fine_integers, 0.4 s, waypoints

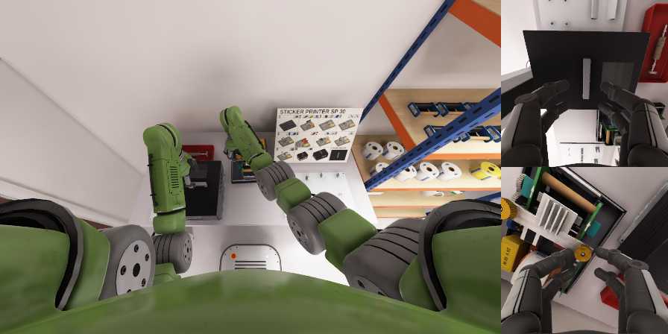R 583 73 112, 0 0 -100, -59 81 0, 32, tips 18 -24 146, 18 24 147, -18 23 147, -18 -24 147. L 409 253 202, 0 0 -100, 100 0 0, 46, tips 18 31 147, 18 -31 147, -18 -31 146, -18 31 147. Base. Head 0 60. Camera 100 2 827, 50 0 -87, 0 -100 0
58316,7282,11232,9676,-29883,50,3194,1842,-2389,14642,1842,2405,14675,-1842,2345,14664,-1842,-2352,14655,40866,25313,20183,22155,22251,19,4602,1847,3097,14660,1842,-3105,14665,-1842,-3125,14644,-1842,3123,14659,0,0,0,16,10478

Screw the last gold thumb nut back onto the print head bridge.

57731,7815,11283,16278,-26846,4,3108,1842,-2462,14640,1842,2457,14644,-1842,2356,14659,-1842,-2286,14649,40871,25314,20185,22158,22254,31,4635,1848,3029,14650,1842,-3060,14602,-1842,-3159,14636,-1842,3156,14651,-9,9,1,11,10476
